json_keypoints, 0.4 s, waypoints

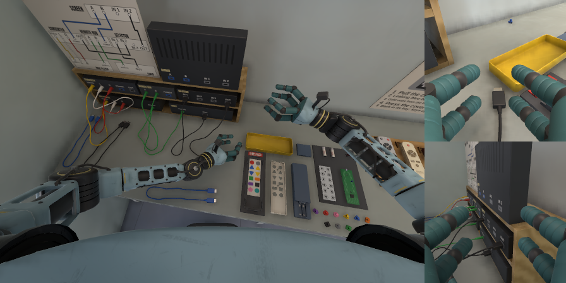R 523 -202 1068, 50 86 7, 86 -50 0, 49, tips 19 -33 131, 19 33 131, -19 33 131, -19 -33 131. L 464 -86 869, 63 -72 -29, -75 -66 0, 30, tips 19 23 131, 19 -23 131, -19 -23 131, -19 23 131. Base. Head 0 60. Camera 120 -2 1491, 49 0 -87, 0 -100 0
{"right": {"points": [462.8, -305.6, 1058.9, 493.3, -184.8, 1067.9, 553.1, -219.7, 1067.6], "thumb": [18.6, -32.9, 131.2], "index": [18.6, 32.5, 131.0], "middle": [-18.6, 32.7, 131.2], "ring": [-18.6, -32.6, 130.9]}, "left": {"points": [387.7, 0.2, 903.7, 445.0, -102.4, 869.1, 482.1, -69.7, 868.9], "thumb": [18.5, 23.2, 131.2], "index": [18.6, -22.5, 131.1], "middle": [-18.6, -22.7, 131.0], "ring": [-18.6, 22.5, 131.1]}, "base": [0.0, 0.0, 0.000], "head": [0.001, 1.052]}

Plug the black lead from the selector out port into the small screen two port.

{"right": {"points": [477.9, -315.9, 1058.6, 498.7, -193.1, 1068.9, 561.2, -223.3, 1068.8], "thumb": [18.6, -32.6, 131.2], "index": [18.6, 32.0, 131.0], "middle": [-18.6, 32.4, 131.2], "ring": [-18.6, -32.5, 130.9]}, "left": {"points": [390.1, -19.5, 891.4, 450.9, -119.1, 853.9, 487.0, -84.5, 853.9], "thumb": [18.5, 23.7, 131.1], "index": [18.6, -23.5, 131.1], "middle": [-18.6, -22.3, 130.8], "ring": [-18.6, 23.5, 131.1]}, "base": [0.1, -0.1, 0.000]}
